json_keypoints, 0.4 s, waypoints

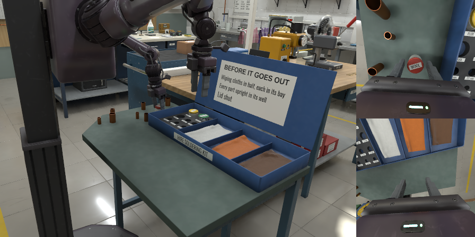R 391 -193 282, -1 0 -100, 0 -100 0, 53. L 483 311 41, 17 2 -99, 14 -99 0, 58. Base. Camera -146 -984 562, 46 80 -37, 87 -49 3
{"right": {"points": [391.6, -193.7, 402.2, 390.8, -156.7, 282.4, 391.1, -229.9, 282.1]}, "left": {"points": [463.2, 308.8, 159.4, 488.9, 272.6, 41.3, 477.9, 350.2, 41.1]}, "base": [0.0, 0.0, 0.000]}

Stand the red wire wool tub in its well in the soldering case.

{"right": {"points": [391.2, -193.4, 402.4, 390.6, -156.6, 282.4, 390.8, -229.7, 282.3]}, "left": {"points": [462.1, 308.3, 159.2, 488.1, 276.3, 41.1, 478.2, 345.9, 41.0]}, "base": [-0.3, 0.3, 0.001]}
